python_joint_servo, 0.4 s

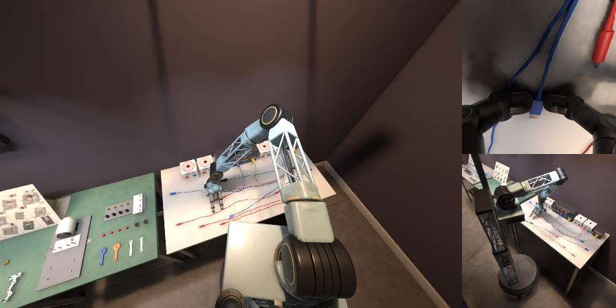R joints -4 81 39 106 -83 26 -111, 459 396 904, -16 18 -97, -86 -50 5, 11, tips 0 -20 157, 30 123 159, 0 15 159, -30 121 161. Torso joints 851. Base. Head 6 53. Camera 14 211 1995, 60 6 -80, 10 -100 0
arm.servo_j([-0.078, 1.410, 0.672, 1.854, -1.457, 0.449, -1.943])
arm.gripper.move(0.011)
arm.move_thumb(0.000, -0.020, 0.157)
arm.move_index(0.030, 0.123, 0.159)
arm.move_middle(0.000, 0.015, 0.159)
arm.move_ring(-0.030, 0.121, 0.161)
torso.move(0.851)
base.move(0.000, 0.000, 0.000)
head.move(0.098, 0.921)

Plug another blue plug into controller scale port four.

arm.servo_j([-0.078, 1.415, 0.671, 1.850, -1.459, 0.447, -1.946])
arm.gripper.move(0.000)
arm.move_thumb(0.000, -0.003, 0.148)
arm.move_index(0.030, 0.113, 0.166)
arm.move_middle(0.000, -0.012, 0.142)
arm.move_ring(-0.030, 0.109, 0.169)
